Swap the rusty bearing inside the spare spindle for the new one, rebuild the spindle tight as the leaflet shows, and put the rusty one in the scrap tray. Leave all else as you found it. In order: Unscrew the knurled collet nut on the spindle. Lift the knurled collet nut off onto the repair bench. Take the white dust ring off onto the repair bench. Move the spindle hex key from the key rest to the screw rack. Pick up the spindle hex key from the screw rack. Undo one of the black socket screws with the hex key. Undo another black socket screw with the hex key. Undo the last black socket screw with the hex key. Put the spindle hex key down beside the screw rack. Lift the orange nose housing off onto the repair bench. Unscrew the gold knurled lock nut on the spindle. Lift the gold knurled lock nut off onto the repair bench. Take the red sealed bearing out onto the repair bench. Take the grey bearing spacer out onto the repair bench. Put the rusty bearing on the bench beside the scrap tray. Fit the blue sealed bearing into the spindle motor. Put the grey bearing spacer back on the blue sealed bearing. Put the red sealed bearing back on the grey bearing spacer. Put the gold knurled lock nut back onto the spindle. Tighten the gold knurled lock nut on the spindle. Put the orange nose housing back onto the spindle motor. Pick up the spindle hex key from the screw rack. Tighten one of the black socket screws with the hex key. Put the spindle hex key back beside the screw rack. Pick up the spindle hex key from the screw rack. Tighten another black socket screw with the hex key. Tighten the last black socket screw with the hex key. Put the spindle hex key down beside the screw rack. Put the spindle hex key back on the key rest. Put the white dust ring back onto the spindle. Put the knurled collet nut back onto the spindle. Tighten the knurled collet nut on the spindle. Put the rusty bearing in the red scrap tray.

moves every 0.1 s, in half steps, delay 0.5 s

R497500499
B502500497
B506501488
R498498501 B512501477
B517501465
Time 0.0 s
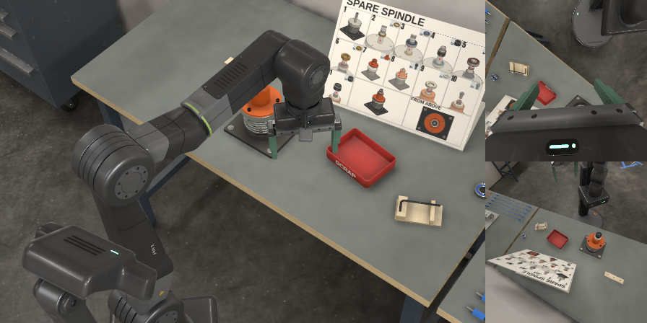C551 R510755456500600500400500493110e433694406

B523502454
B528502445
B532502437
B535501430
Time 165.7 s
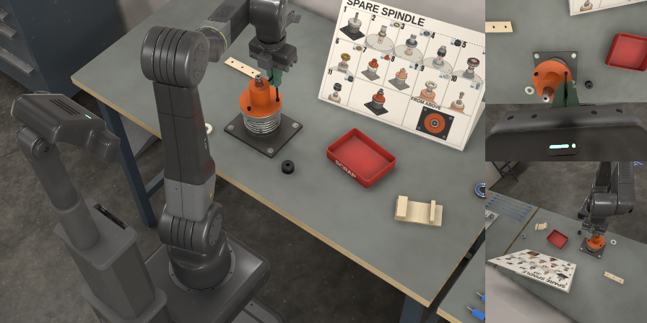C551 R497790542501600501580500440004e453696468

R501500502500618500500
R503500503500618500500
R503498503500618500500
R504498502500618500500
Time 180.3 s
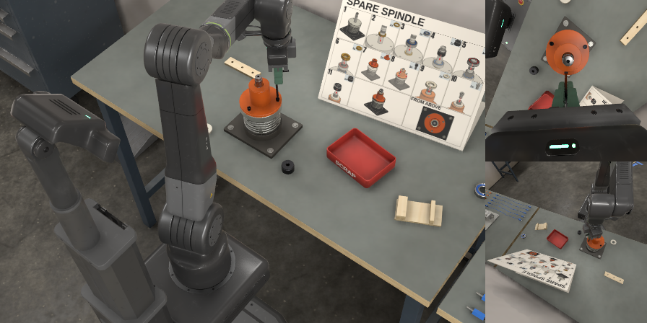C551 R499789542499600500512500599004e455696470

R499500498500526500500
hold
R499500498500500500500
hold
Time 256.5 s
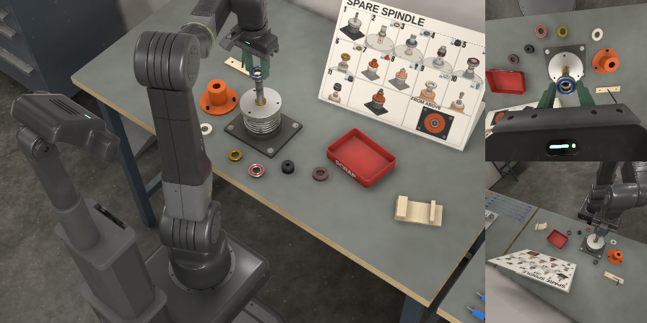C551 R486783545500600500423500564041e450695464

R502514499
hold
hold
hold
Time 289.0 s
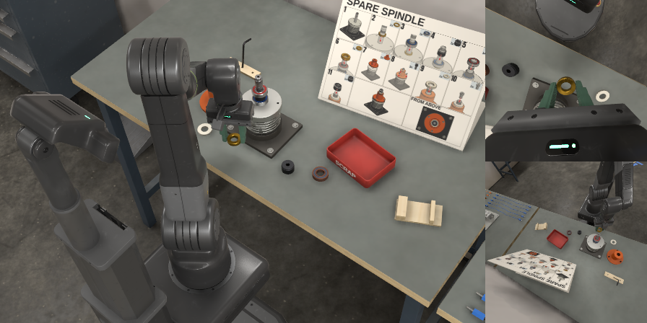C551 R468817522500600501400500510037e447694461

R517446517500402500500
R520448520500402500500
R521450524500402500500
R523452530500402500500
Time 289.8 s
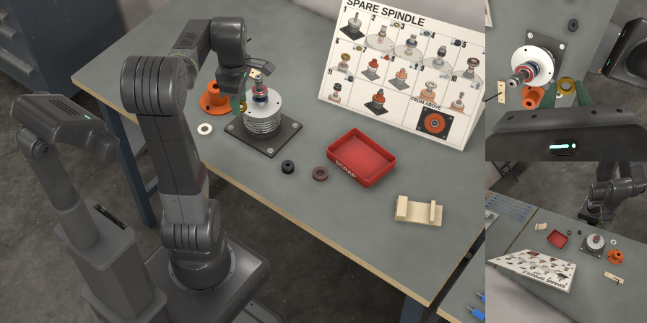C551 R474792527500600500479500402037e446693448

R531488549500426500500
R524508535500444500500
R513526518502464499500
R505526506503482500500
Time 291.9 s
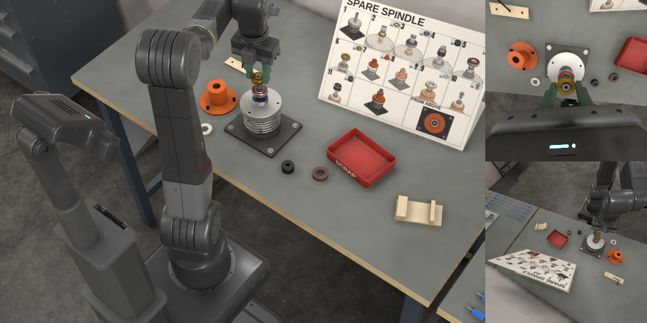C551 R486788544500600500588500452037e451695466

R500512500
R500506500
hold
hold
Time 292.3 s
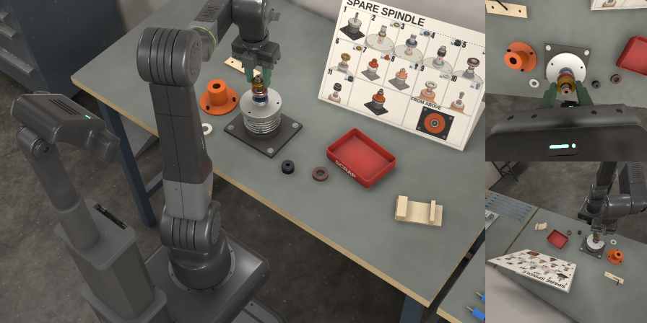C551 R486793545500600500588500452037e451696468

R499502498500550500500
R499502498500600500500
R500502497500618500500
R500502497500620500500
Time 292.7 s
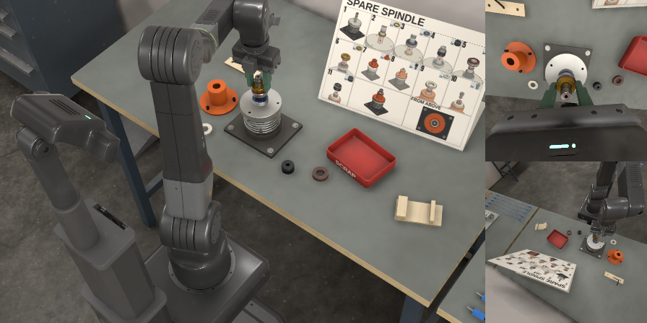C551 R486795545500600500588500452037e451696469

R500502497500620500500
R500502497500620500500
R500502497500620500500
R500502497500622500500
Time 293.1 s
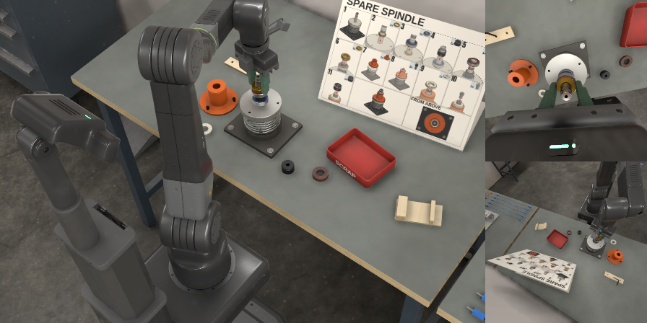C551 R486795545500600500557500418037e451696469

R500502497500622500500
R500502497500620500500
R500502497500620500500
R500502497500620500500
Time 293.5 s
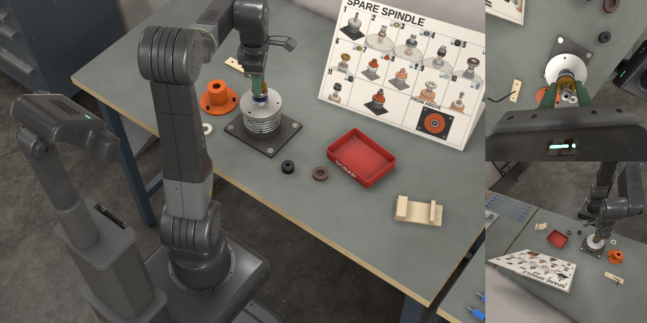C551 R486795545500600500473500404037e451696469

R500502497500620500500
R500502497500622500500
R500502497500622500500
R500502497500620500500
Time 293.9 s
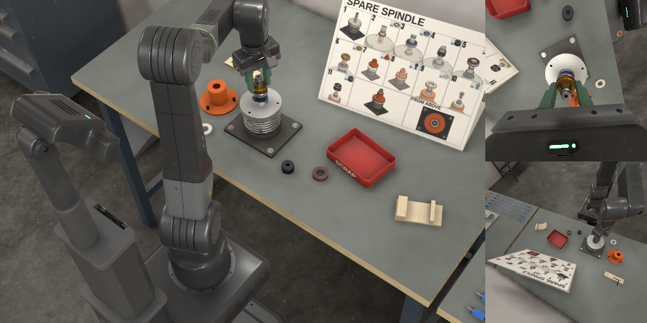C551 R486795545500600500408500460037e451696469

R499502498500620500500
R499502498500620500500
R499502498500622500500
R499502498500622500500
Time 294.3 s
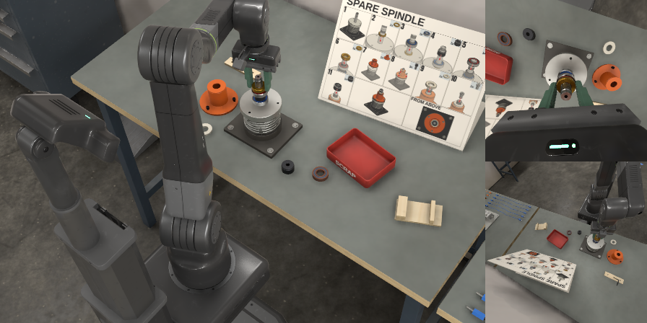C551 R487796545500600500407500536037e451696469

R499502498500620500500
R499502498500620500500
R499502498500620500500
R499502498500620500500
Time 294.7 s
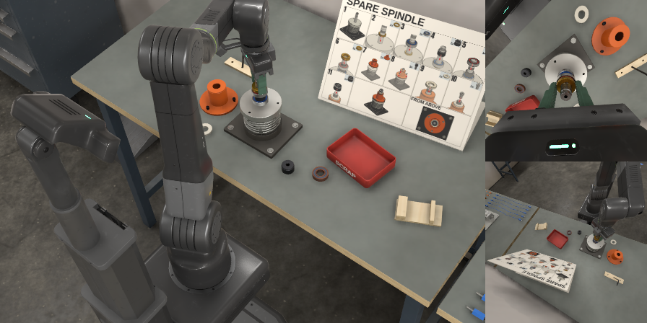C551 R487796545500600500479500598037e451696469

R499502498500622500500
R499502498500614500500
R499502498500572500500
hold
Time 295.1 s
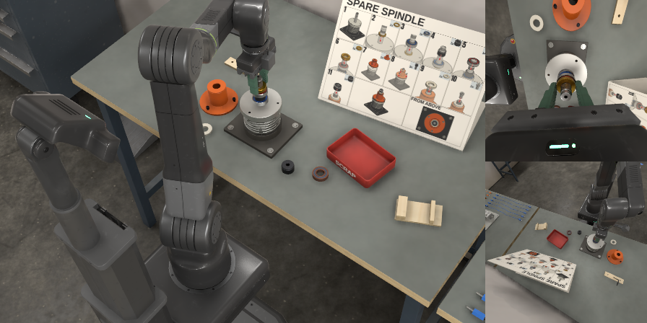C551 R487796545500600500553500584037e451696469

hold
hold
R499498498
hold
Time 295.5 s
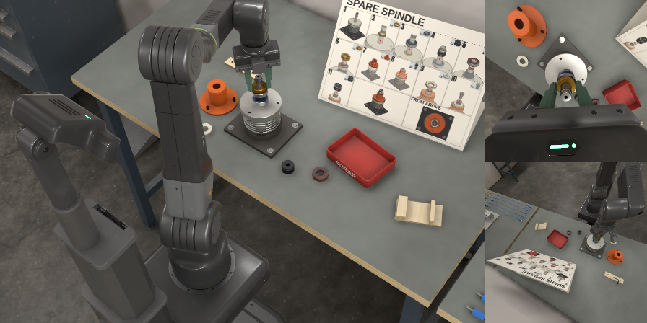C551 R486796545500600500600500507037e451696470

hold
hold
R499500498500500500514
R500500500500500500508
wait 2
R500498497
hold
R500500497500482500500
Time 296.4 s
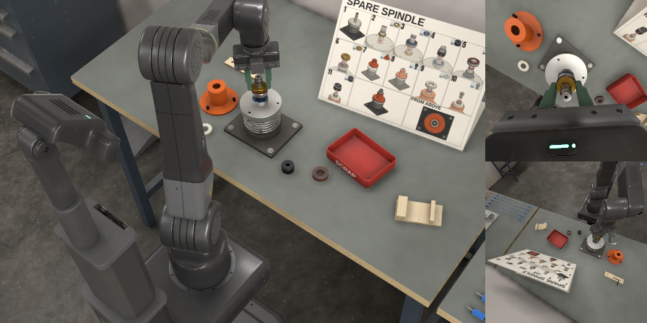C551 R486796545500600500600500503037e451696469

R499502498500438500500
R499502498500400500500
R500500497500384500500
R502500499500380500500
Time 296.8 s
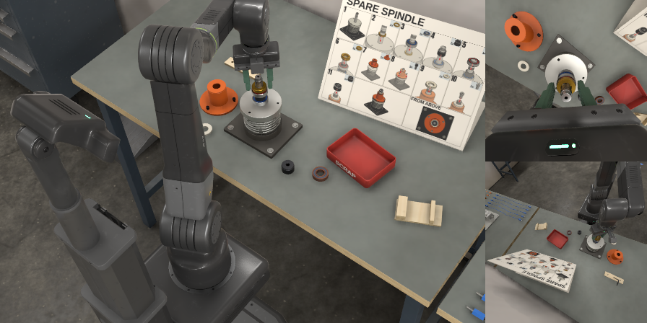C551 R486796545500600500600500503045e452696470

R502498499501380502500
R500498500501382502500
R499498498500382500500
R499500498500380500500
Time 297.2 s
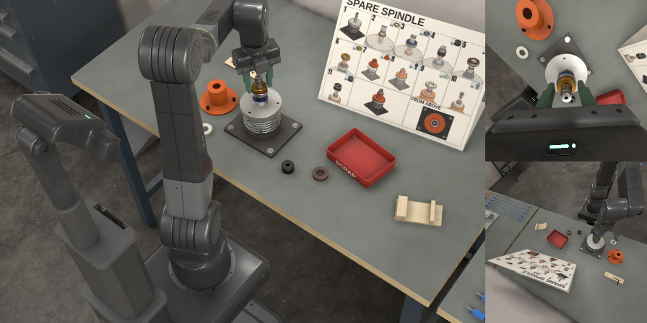C551 R486796545500600500595500533045e451696470

R500500497500380500500
R500500497500382500500
R499498498500382500500
R500498500500380500500
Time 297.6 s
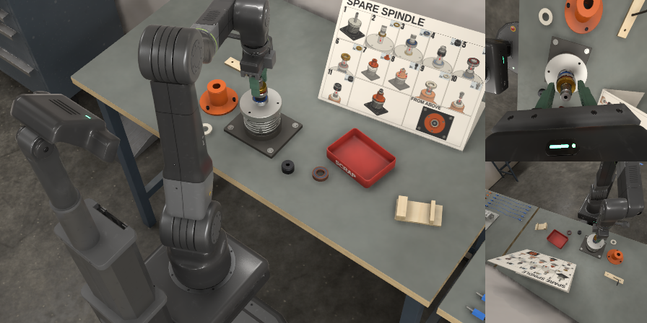C551 R487796545500600500535500594045e452696470

R502498499500380500500
R500500497500382500500
R499500498500382500500
R499500498500380500500
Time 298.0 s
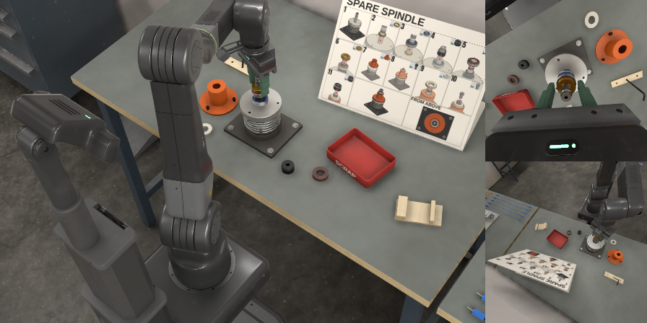C551 R486796544500600500440500580045e452696469

R502498499500380500500
R502498499500382500500
R499498498500382500500
R499500498500380500500
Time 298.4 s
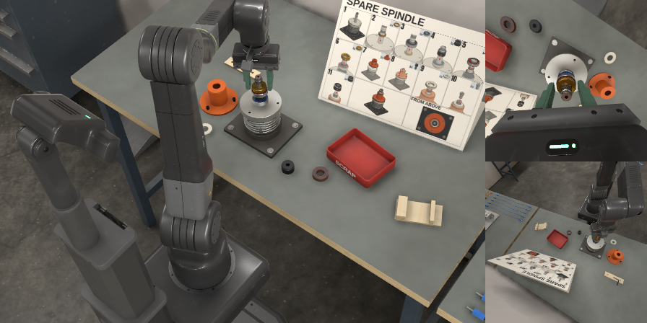C551 R487796545500600500401500515045e452696470

R500500497500380500500
R502498499500382500500
R500498500500382500500
R499498498500382500500
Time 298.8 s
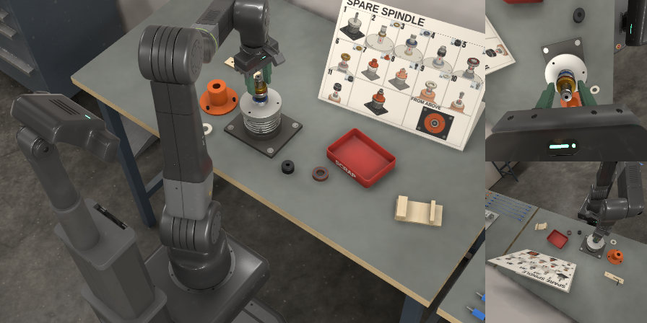C551 R487796545500600500433500425045e452696470

R500500497501380502500
R500498497501398502500
R500498500500444500500
hold
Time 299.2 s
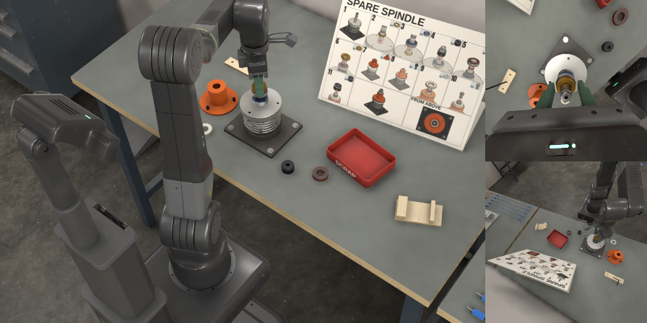C551 R487796545500600499516499401045e452696470

hold
R500500497
R500500497500500500460
R500500497500500500460
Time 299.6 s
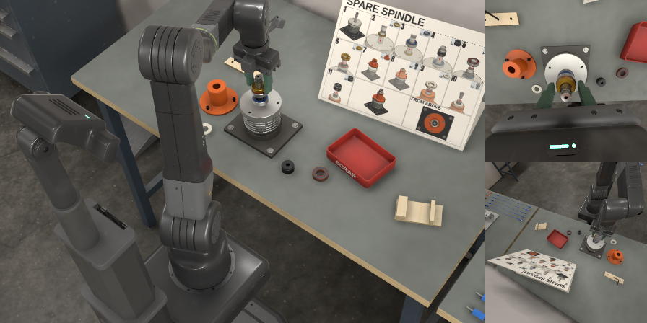C551 R487796545500600500580500440045e452696470

R499498498500500500460
hold
R500498500500500500490
R502498499502500499490
R502498499502520499490
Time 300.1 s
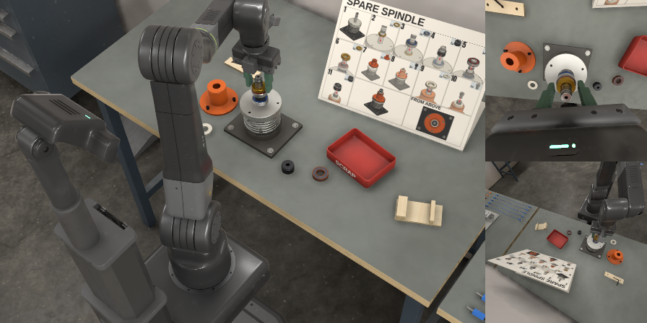C551 R487796545500600499588500452045e452696470

R500498500500564500500
R499498498500602500500
R499498498500616500500
R500498497500618500500
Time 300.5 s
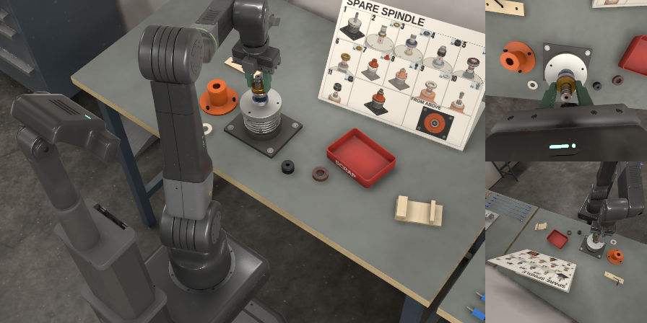C551 R486796545500600499588500452037e452696470

R500498497500620500500
R500498497500620500500
R500498497500620500500
R500498497500620500500
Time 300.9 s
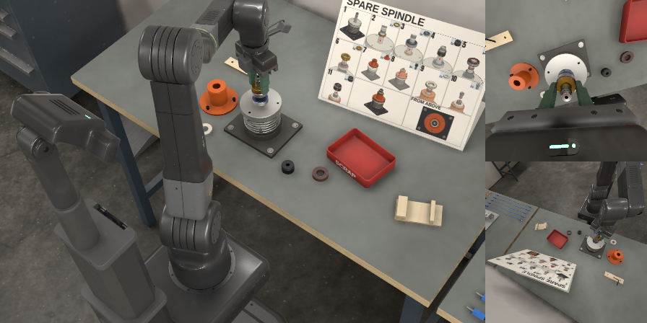C551 R486796545500600500552500414037e451696470

R500498497500618500500
R500498497500618500500
R500498497500620500500
R500498497500620500500
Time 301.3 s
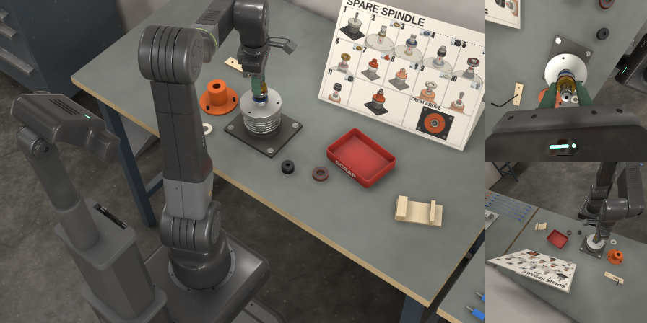C551 R486796545500600500466500406037e452696470

R500498497499620498500
R500498497500620500500
R500498497500618500500
R500498497500618500500
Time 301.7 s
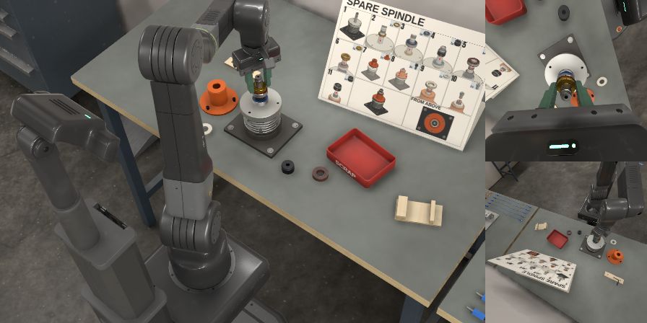C551 R486796545500600500410500456037e452696470

R500498497500620500500
R499498498500620500500
R499498498500618500500
R499498498500618500500
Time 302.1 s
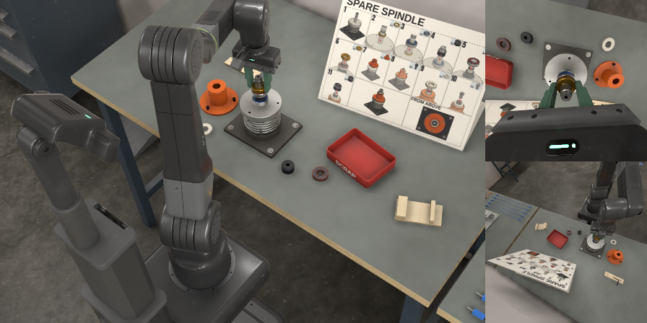C551 R487796545500600500415500552037e452696469

R499498498500620500500
R499498498500620500500
R499498498500620500500
R499498498500620500500
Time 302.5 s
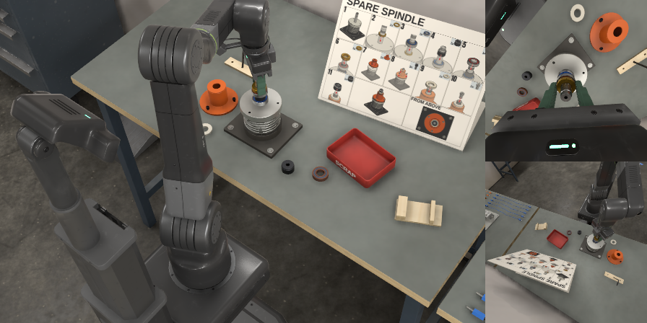C551 R487796545500600500486500599037e451696469

R499498498500618500500
R499498498500600500500
R499498498500556500500
hold
